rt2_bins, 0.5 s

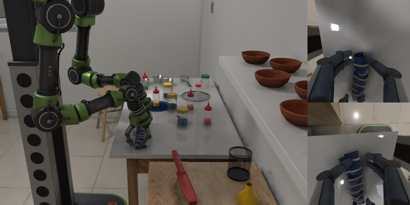R 332 -79 25, -19 -2 -98, -98 -8 19, 31, tips 0 -24 145, 12 23 147, -12 23 147. L 324 101 26, -16 -1 -99, 98 8 -16, 31, tips 0 24 145, 12 -23 147, -12 -24 147. Base. Camera 507 -1347 728, -7 93 -37, 100 7 -1

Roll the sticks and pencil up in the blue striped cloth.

0 128 128 128 128 128 128 192 128 128 128 128 128 128 128 128 128 128 128 128 128 128 128 192 128 128 129 128 128 128 128 128 128 128 128 128
